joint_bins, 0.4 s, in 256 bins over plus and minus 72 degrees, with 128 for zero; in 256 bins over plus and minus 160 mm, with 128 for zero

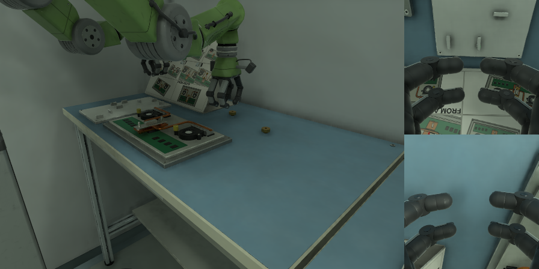R joints -21 -2 44 61 134 129 -41, 492 -42 54, 0 0 -100, -97 -26 0, 35, tips 18 -26 130, 18 25 131, -18 25 130, -18 -25 131. L joints 17 -7 43 80 115 154 9, 462 317 106, 0 0 -100, -2 100 0, 15, tips 18 15 130, 18 -16 131, -18 -15 130, -18 15 130. Torso joints 827. Base. Camera -62 -585 283, 59 70 -39, 76 -65 -1

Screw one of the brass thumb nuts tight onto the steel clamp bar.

128 132 128 123 131 125 109 71 128 128 128 128 128 128 128 128 128 128 128 128 128 128 128 128 128 128 128 31 128 128 128 128 128 128 128 128 128 128 128 128 128 128 128 128
